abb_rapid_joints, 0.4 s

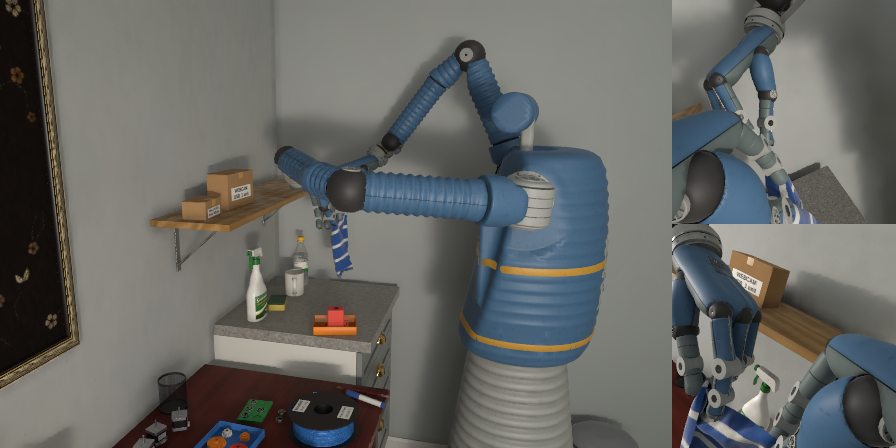R joints 161 4 -10 123 -86 33 70, 635 -222 1273, 10 29 -95, 92 34 20, 0, tips 26 65 199, 37 86 201, 7 82 200, -22 81 193. L joints 96 26 92 79 -46 -64 -42, 636 -49 1246, -21 -19 -96, 1 98 -19, 0, tips 32 -88 189, 37 -144 200, 7 -80 197, -22 -81 194. Torso joints 408. Camera 128 1709 1637, 26 -94 -21, -96 -27 0
T_ROB_R: MoveAbsJ [160.9,3.9,-9.6,122.7,-85.8,32.6,69.9], vmax, fine, tool0;
T_ROB_R: g_MoveTo 0.0;
T_ROB_R: Set_thumb [26.4,65.5,199.0];
T_ROB_R: Set_index [36.7,86.1,201.2];
T_ROB_R: Set_middle [7.0,81.6,199.9];
T_ROB_R: Set_ring [-21.9,80.5,193.5];
T_ROB_L: MoveAbsJ [95.7,25.8,92.0,78.8,-46.3,-64.2,-41.9], vmax, fine, tool0;
T_ROB_L: g_MoveTo 0.0;
T_ROB_L: Set_thumb [32.0,-88.4,189.4];
T_ROB_L: Set_index [36.9,-143.7,199.8];
T_ROB_L: Set_middle [7.2,-79.6,197.5];
T_ROB_L: Set_ring [-21.9,-80.6,194.0];
Set_torso [408.3];

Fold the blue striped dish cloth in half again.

T_ROB_R: Set_thumb [29.6,95.3,187.4];
T_ROB_R: Set_index [36.4,66.6,193.2];
T_ROB_R: Set_middle [7.9,72.8,195.4];
T_ROB_L: MoveAbsJ [95.5,25.6,91.9,79.0,-46.4,-63.9,-41.8], vmax, fine, tool0;
T_ROB_L: g_MoveTo 73.5;
T_ROB_L: Set_thumb [25.5,-16.2,196.0];
T_ROB_L: Set_index [36.9,-116.2,199.8];
T_ROB_L: Set_middle [8.2,-123.6,197.2];
T_ROB_L: Set_ring [-22.1,-112.2,195.1];
